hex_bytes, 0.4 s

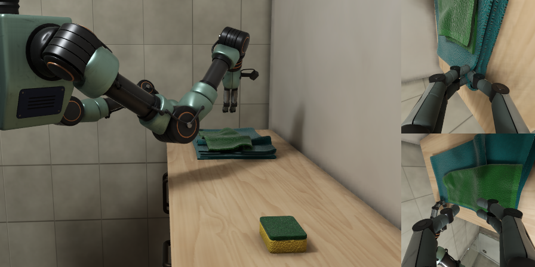R 86 183 1489, -4 83 56, 5 56 -82, 30, tips 0 -24 145, 12 23 147, -12 23 146. L -28 309 1751, 78 60 17, -59 80 -12, 0, tips 0 6 146, 12 -5 147, -12 -5 148. Camera 348, 0 19 98, 100 0 0

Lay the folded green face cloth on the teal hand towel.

800801800800800800C238008008008008008008008008008B58567DA800800800FEC80084081F8007C48198007C4810
